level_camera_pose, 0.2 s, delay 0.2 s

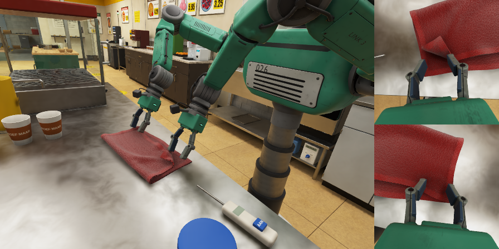R -176 336 709, -38 85 -36, -69 0 72, 45. L -9 335 542, -38 85 -36, -69 0 73, 46. Base. Camera 1248, 2 40 91, 100 -6 0
R456584427462585464431500572045 L498584385462585464431500573046 B500500500

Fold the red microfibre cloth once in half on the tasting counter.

R464575435469590470431500572045 L505575392468590471431499572046
